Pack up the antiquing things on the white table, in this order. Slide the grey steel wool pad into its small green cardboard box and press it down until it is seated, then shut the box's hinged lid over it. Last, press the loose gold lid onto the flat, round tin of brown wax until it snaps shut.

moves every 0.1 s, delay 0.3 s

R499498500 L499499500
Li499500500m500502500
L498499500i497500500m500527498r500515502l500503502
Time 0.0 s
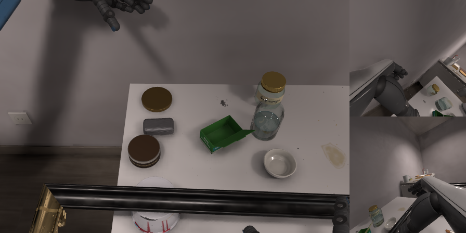C552 R550638302510553584591461513136t521485675i530648677m506649678r482650673l460647646e455622154 L468632442574549454456483412136t521515675i530352677m506351678r482350673l460353646e332661391

R498499500 L498499500i494500500m501562479r501559491l502531509
Li493500499m502575446r502583458l509576494
Lm503552441r503567425l510584453
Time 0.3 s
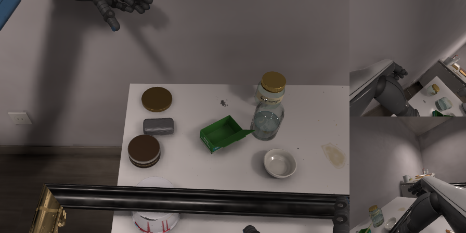C552 R550638302510553584591461513136t521485675i530648677m506649678r482650673l460647646e455622154 L468632442574549454456483412136t521515675i530352677m506351678r482350673l460353646e332660391

Lm502520460r501527440l505548435
Lr501505474l502511452
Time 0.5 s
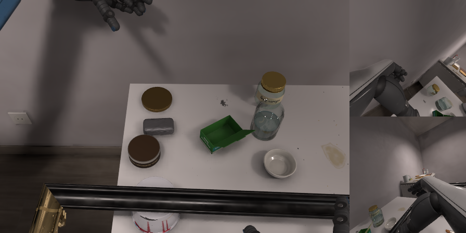C552 R550638302510553584591462513136t521485675i530648677m506649678r482650673l460647646e455622154 L468632442574549454456483412125t521516675i526351677m506387672r482377673l461364651e332660391

Lm500501491r501500497l500500485
Li500499500m500500494r501500494l501500494
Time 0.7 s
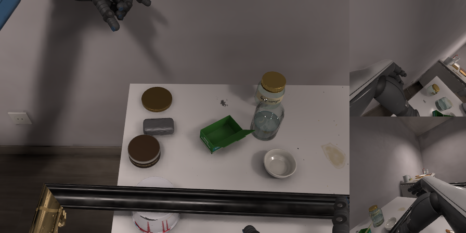C552 R550638302510553584591461513136t521485675i530648677m506649678r482650673l460647646e455622154 L468632442574549454456483412099t521516675i522356678m508434626r484439626l468434635e332660391

L504507492503507500500t500497501i500502500
L511521481507519501500t500493501i500503500
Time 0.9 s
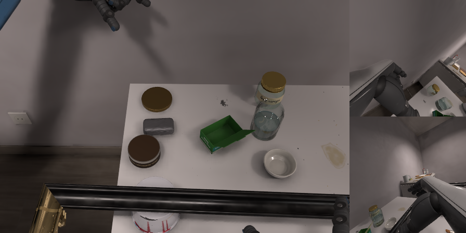C552 R550638302510553584591461513136t521485675i530648677m506649678r482650673l460647646e455622154 L468632442574549454456483412097t521516675i522357678m509438612r485443599l469445591e332660391

L517531473509527501500t500490501i500505500r500500499
L520533472510530501500t500495501i500504501m500500499l500500499
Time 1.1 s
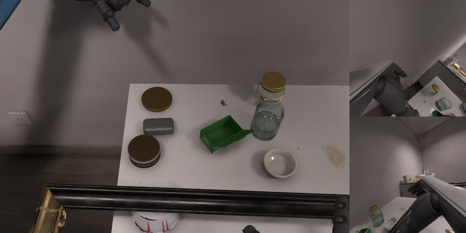C552 R550638302510553584591462513136t521485675i530648677m506649678r482650673l460647646e455622154 L468632442574549454456483412097t521516675i522357678m509438607r486443598l470446588e332660391

L521533471511530501500t500486502i500516502m500500496r500499497l500499497
L521533471511530501500t500498500i500501500m500500499r500499500l500499500
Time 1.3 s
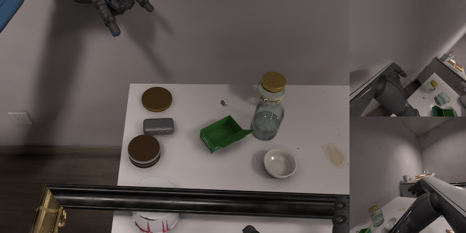C552 R550638302510553584591461513136t521485675i530648677m506649678r482650673l460647646e455622154 L470636438568552448446487417092t522512676i522359678m509438606r486443594l470445585e331659393

L520533470510529501500t500492501i500505501m500500499r500500499l501500500
L520533469510529501500t500482501i500515501m500500496r500500496l501500497
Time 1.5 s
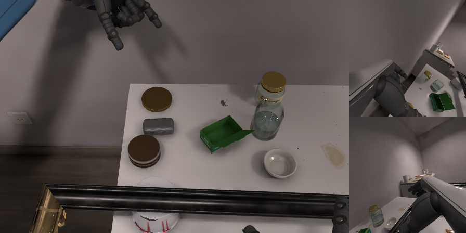C552 R550638302510553584591461513136t521485675i530648677m506649678r482650673l460647646e455622154 L473643432555557439430491429085t522507677i522362678m509438606r486443594l470445585e332657396

L520533468511529501500t500503499i500496499m500500502r500501501l500500501
L520531467511529501500
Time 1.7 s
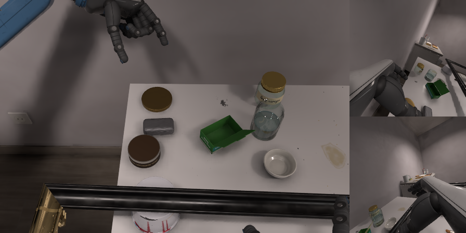C552 R550638302510553584591461513136t521485675i530648677m506649678r482650673l460647646e455622154 L477651426540562433416496446074t522499678i522371680m509438603r486442592l470444583e337654400

L514522474509522501500r500500503
L506509487505511500500
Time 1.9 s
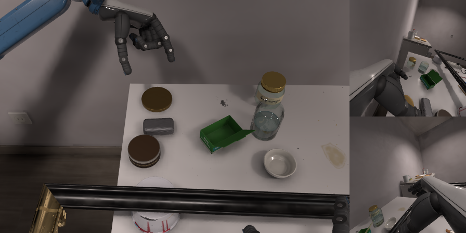C552 R550638302510553584591461513136t521485675i530648677m506649678r482650673l460647646e455622154 L480658419526567430407498464066t522494679i522375680m509438602r486443591l470444583e343650402

hold
L497498501t500501500
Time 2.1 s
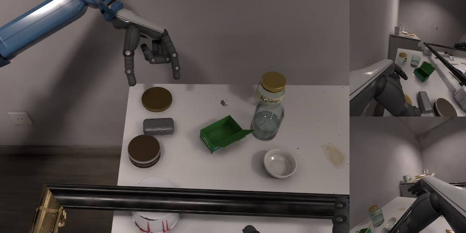C552 R550638302510553584591462513136t521485675i530648677m506649678r482650673l460647646e455622154 L484665412511572432401500484075t522499677i522367679m509438605r486443593l470444584e352646403

hold
hold
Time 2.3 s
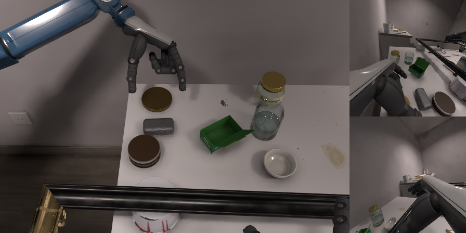C552 R550638302510553584591462513136t521485675i530648677m506649678r482650673l460647646e455622154 L485668409504575434400500494081t522503677i522364678m509438606r486443594l469444585e356644403

hold
hold
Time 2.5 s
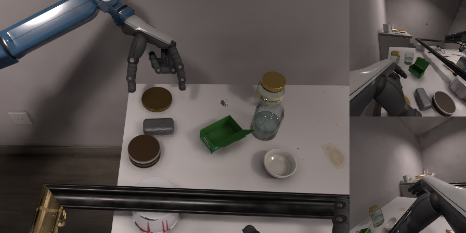C552 R550638302510553584591461513136t521485675i530648677m506649678r482650673l460647646e455622154 L485668409504575434400500494082t522504677i522364678m509438606r486443594l469444585e355644403

L499498500
R498498500
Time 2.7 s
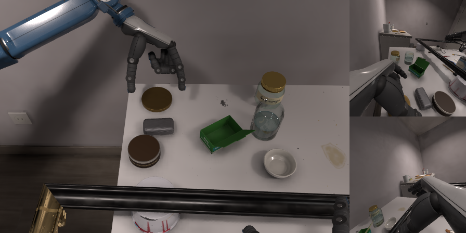C552 R550638302510553584591461513136t521485675i530648677m506649678r482650673l460647646e454622154 L485668409504575434400500494082t521504677i522364678m509438606r486443594l469444585e355645403

hold
hold
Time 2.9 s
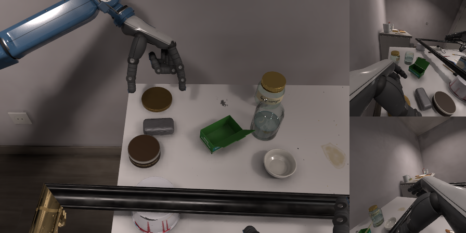C552 R550638302510553584591462513136t521485675i530648677m506649678r482650673l460647646e454622154 L485668409504575434400500494082t521504677i522364678m509438606r486443594l469444585e355645403

L500513483t500498500i500501500
L501526467500501500500t500495500i500504500
L501533459e493515485
L502527464t500496500i500504500e492510491
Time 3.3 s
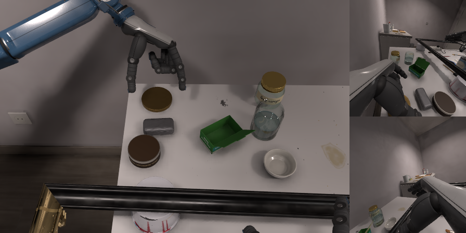C552 R550638302510553584591461513136t521485675i530648677m506649678r482650673l460647646e455622154 L485668409504575434400500494082t521504677i522364678m509438606r486443594l469444585e355645403

L501523472i500501500m500500499l501500499
L501520479t500494501i500505501m500500497r500500497l501500497
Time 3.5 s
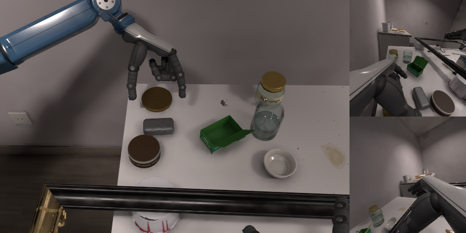C552 R550638302510553584591461513136t521485675i530648677m506649678r482650673l460647646e454622153 L485673403504575434400500494078t522502677i522366678m509438606r486443594l469444585e354648399

L500511489t500499500i500501500m500501500r499500500l501500500
L499504495t500498500i500502500m500501500r499500500l500501500
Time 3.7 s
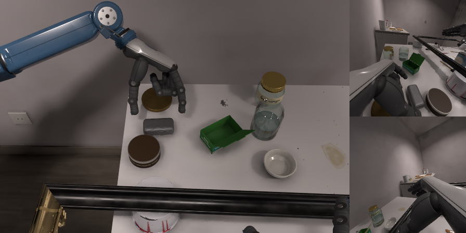C552 R550638301510553584591462513136t521485675i530648677m506649678r482650673l460647646e454622154 L486679396503575434400500495074t522499677i522368678m509438606r486443594l469444585e352650398

Lt500495500i500505500m500500497r500499497l500500498
Lt500500499i500499499m500499501r500500501l500500501
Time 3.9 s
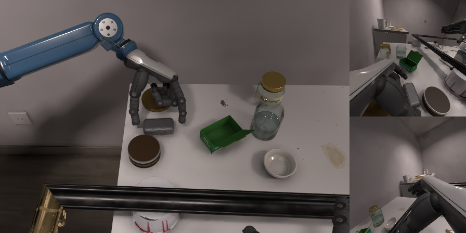C552 R550638302510553584591461513136t521485675i530648677m506649678r482650673l460647646e455622154 L486684391503575434400500495072t522497677i522370679m509438604r486443593l470444584e351652395

Lt500498499i500501499
Lt499496500i499504500
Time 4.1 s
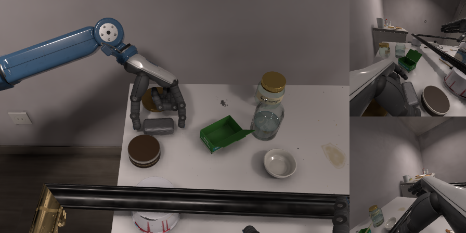C552 R550638302510553584591462513136t521485675i530648677m506649678r482650673l460647646e455622154 L486685390503575434400500495069t522496677i522371679m509439605r485443593l470444584e351653394

Lt500492500i500509500
Lt500490500i500510500
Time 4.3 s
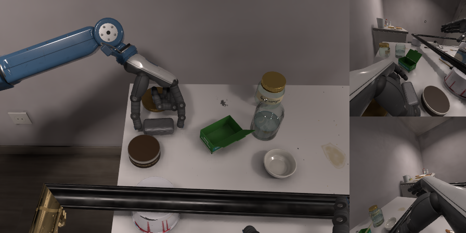C552 R550638302510553584591461513136t521485675i530648677m506649678r482650673l460647646e455622154 L486685390503575434400500495065t522493677i522374679m509438603r486443591l470444583e351653394

Lt500489500i500510500
Lt500489500i500510500
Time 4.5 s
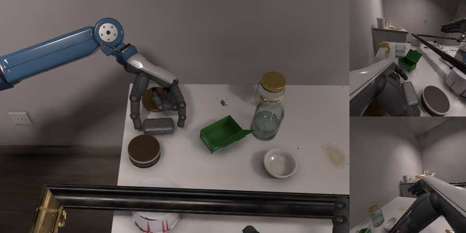C552 R550638302510553584591461513136t521485675i530648677m506649678r482650673l460647646e455622154 L486685390503575434400500495064t522492676i522374678m509438606r486443594l469444585e351653394

Lt500499500i500502500
Lt500495500i500506500m500500497r500499498l501500498
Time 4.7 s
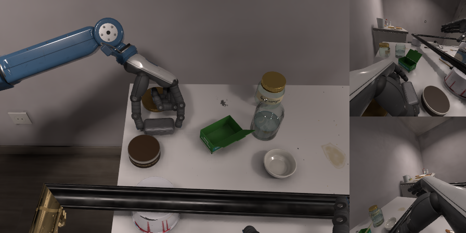C552 R550638302510553584591462513136t521485675i530648677m506649678r482650673l460647646e454622154 L486685390503575434400500495055t522486676i522381678m509438606r486443594l469444585e351653394

Lt500490499i501511499m500501495r500500496l501499496
Lt500488499i501512499r500500496
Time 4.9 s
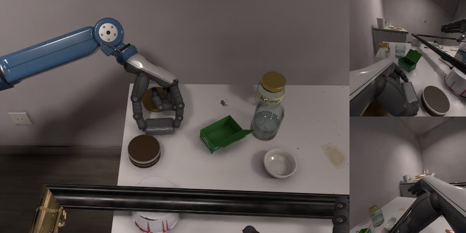C552 R550638302510553584591462513136t521485675i530648677m506649678r482650673l460647646e454622154 L486685390503575434400500495047t522481677i521386678m509438606r486443594l469444585e351653394

Lt500488499i501512499m500500495r500500496l501499496
L499499500t500489499i500511499m500500495r500500496l501499497
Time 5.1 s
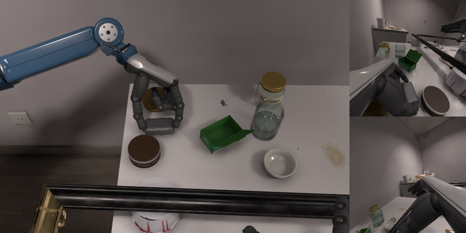C552 R550638302510553584591462513136t521485675i530648677m506649678r482650673l460647646e454622154 L486685390503575434400500495047t522481677i521387678m509438605r486443594l470444584e351653395

Lt500490499i500510499m500500496r500499496l501499497
Lt499493499i500507499m500500496r500499496l500499497
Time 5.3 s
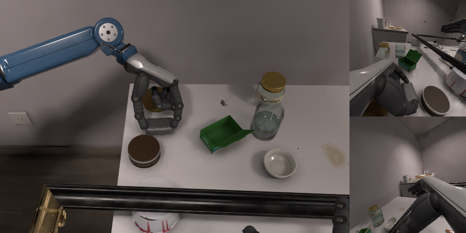C552 R550638302510553584591462513136t521485675i530648677m506649678r482650673l460647646e454622154 L486685390503575434400500495038t522475676i522393678m509439601r486443590l470444581e351653395

Lt499495500i500505500m500500496r500499496l500499497
L499496500t499497500i500502500m500499497r500499497l500499497
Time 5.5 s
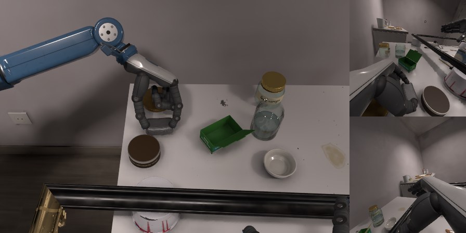C552 R550638302510553584591461513136t521485675i530648677m506649678r482650673l460647646e455622154 L486685390504575434400500495033t522472676i522397678m509438598r486443588l470443579e351653395

L500481500500497500500t500498500m500499500r500499500l500501500
L504464499500494500500m500500503r500499502l501501502
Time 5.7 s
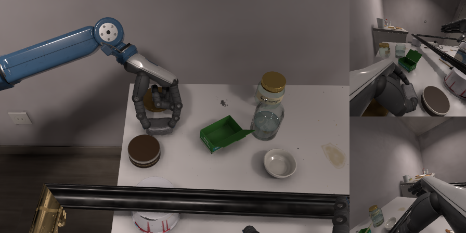C552 R550638302510553584591461513136t521485675i530648677m506649678r482650673l460647646e455622154 L487685390504575434400500495030t522470676i522398678m509438595r486442585l470442577e351653395

L516460496500491500500m500500505r500500504l501502504
L528466494500490500500t500498500i500502500m500500505r500501504l501501504e513487510
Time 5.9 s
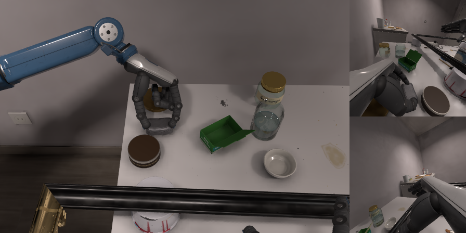C552 R550638302510553584591462513136t521485675i530648677m506649678r482650673l460647646e455622154 L487684390503575434400500495032t522471677i521397678m509438593r486442583l469441575e351653395

L535478492500488500500m500500504r500501504l500501503e516488508
L536485493500485500500m500500504l500500502e515489506
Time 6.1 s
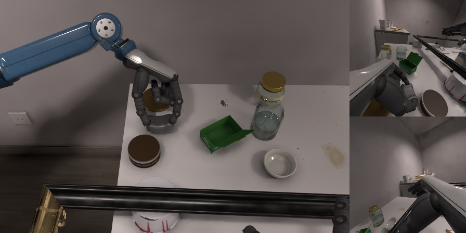C552 R550638302510553584591462513136t521485675i530648677m506649678r482650673l460647646e455622154 L487678390506575434400500490032t522471677i521397678m509438594r486441584l469442576e350652395

L536492491500483499500r500500502l500500502e513494500
L535495493500482499500m500500502r500500502e515497494
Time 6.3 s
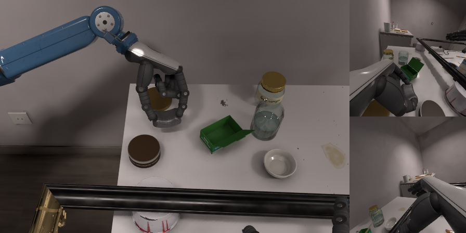C552 R549638302510553584591461513136t521485675i530648677m506649678r482650673l460647646e455622154 L493671388511575435401500483032t522471677i521397678m509438598r486442587l470444579e353650397

L535500492500484499500m500500502l501500502
L538501492501487499500
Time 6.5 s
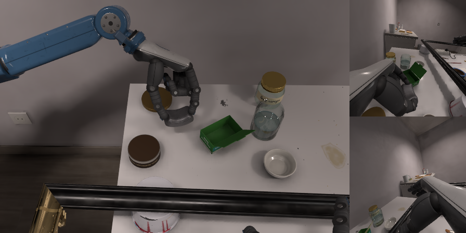C552 R550638302510553584591462513136t521485675i530648677m506649678r482650673l460647646e455622154 L501668387516575436403499474033t521472677i521396678m509438600r486442589l470444580e356648398

L541503492501490499500t500498500r500500501
L539505493501492499500
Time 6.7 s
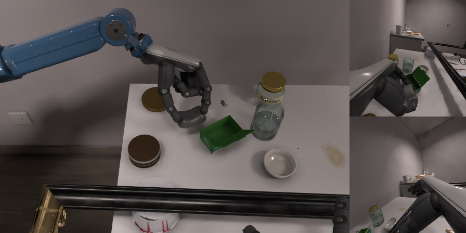C552 R550638302510553584591462513136t521485675i530648677m506649678r482650673l460647646e455622154 L509667386524575438407499463033t521472677i521396678m509438601r486442590l470444582e359647398

L525504495501494499500m500500501
L509501498
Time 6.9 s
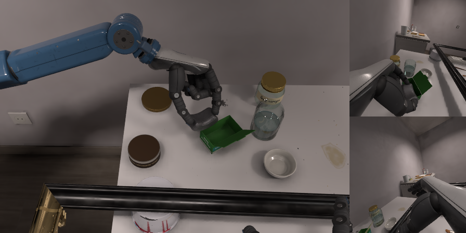C552 R550638302510553584591461513136t521485675i530648677m506649678r482650673l460647646e454622154 L517667384529575441411499454033t521472677i521396678m509438603r486442591l470444583e364647394

Li500502499
hold
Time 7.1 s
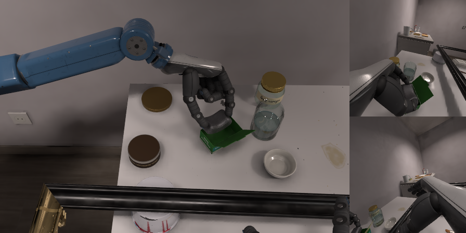C552 R550638302510553584591462513136t521485675i530648677m506649678r482650673l460647646e454622154 L526668383532575442413499450034t521473677i521396678m509438603r486442592l470444583e371646390

hold
R499499500
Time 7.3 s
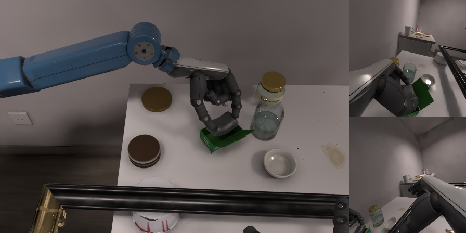C552 R550638302510553584591462513136t521485675i530648677m506649678r482650673l460647646e455622154 L529669382534575443415499448034t521473677i521396678m509438603r486442592l470444583e372645389

L499503500
L498510500
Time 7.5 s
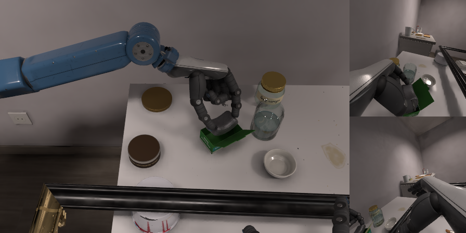C552 R549638302510553584591461513136t521485675i530648677m506649678r482650673l460647646e454622154 L528669382535575444415500447034t521473677i521396678m509438604r486442592l470444583e372646389

L498515500
L499517500i500503500
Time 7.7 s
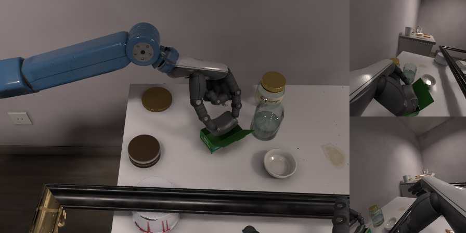C552 R550638302510553584591462513136t521485675i530648677m506649678r482650673l460647646e454622154 L529669382535575444415500447034t521473677i521396678m509438604r486442592l470444583e372646389

L499513501t500499499i500501500
L498507500500500500500t500505500i500494501m500500501r500501501l500501501
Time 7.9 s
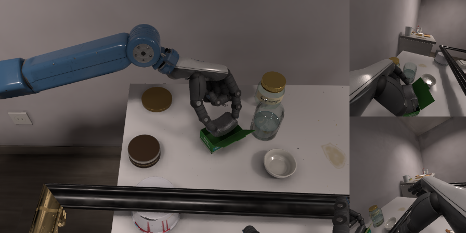C552 R550638302510553584591462513136t521485675i530648677m506649678r482650673l460647646e454622154 L529671382535575444415500447034t521473677i521396678m509438604r486442592l470444583e372646388

Lt500512500i500486500m500500502r500501502
Lt500513500i500486500l500500501
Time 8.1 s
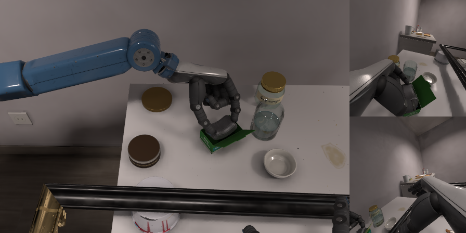C552 R550638302510553584591461513136t521485675i530648677m506649678r482650673l460647646e455622154 L529674382535575444415500448034t521473677i521396678m509438604r486442592l470444583e372647387

Lt500510499i500490499l500500501
Li500496499
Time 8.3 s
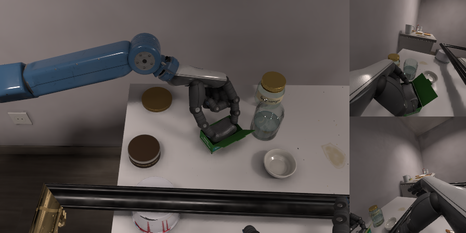C552 R550638302510553584591462513136t521485675i530648677m506649678r482650673l460647646e455622154 L529677382534575444415500448038t521475677i521393678m509438604r486443592l470444583e372647387

Lt500501500i500499500
Li500501500
